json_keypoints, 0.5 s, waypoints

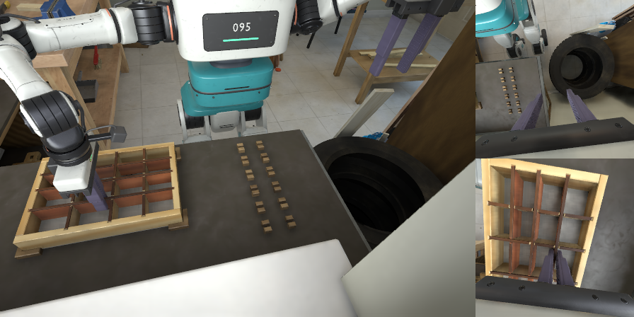R 442 -403 46, 0 -4 -100, 100 -3 0, 8. L 403 271 298, 1 0 -100, -1 100 0, 63. Base. Camera 823 -205 576, -63 21 -75, 26 96 5
{"right": {"points": [441.8, -398.9, 166.0, 427.7, -402.9, 46.1, 455.9, -403.8, 46.1]}, "left": {"points": [402.5, 271.9, 418.5, 403.0, 312.8, 298.3, 403.4, 229.9, 298.6]}, "base": [0.0, 0.0, 0.000]}

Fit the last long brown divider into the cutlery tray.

{"right": {"points": [441.8, -398.9, 171.9, 419.1, -402.6, 52.0, 464.4, -404.1, 52.0]}, "left": {"points": [402.5, 271.7, 418.4, 403.0, 312.7, 298.3, 403.4, 229.8, 298.6]}, "base": [-0.1, 0.0, 0.000]}
